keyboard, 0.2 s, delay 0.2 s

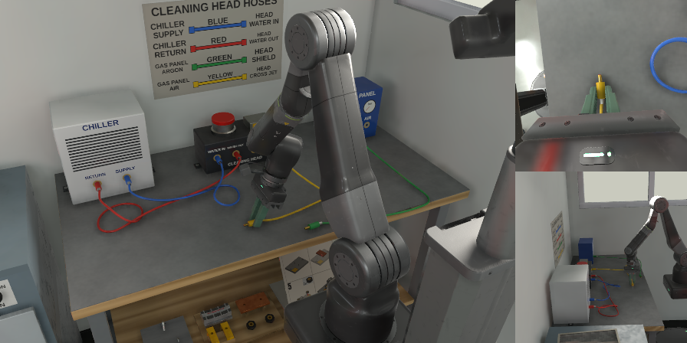R -3 786 967, -34 93 -15, -40 0 92, 15. Base. Camera 802, 0 54 84, 100 0 0

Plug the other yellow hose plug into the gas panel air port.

> d1 r20 w1 e1 j1 x15
